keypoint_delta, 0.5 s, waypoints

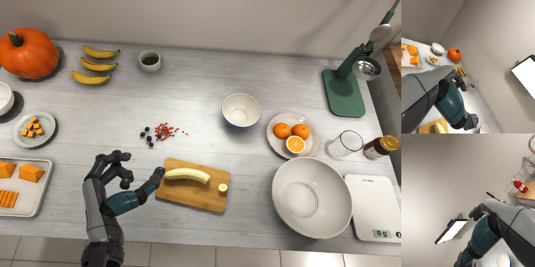R 383 187 127, -82 6 57, 57 3 82, 119, tips 21 -14 152, 30 130 154, 6 130 155. L -106 480 150, 56 31 76, 83 -17 -54, 41, tips 22 -12 152, 24 -93 138, 8 -54 93. Camera 818, 4 91 42, 100 -4 0

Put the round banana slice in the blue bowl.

R500500500501499500500499500t500500500 L593579511452542522470533491t502487485i501505497m500500499
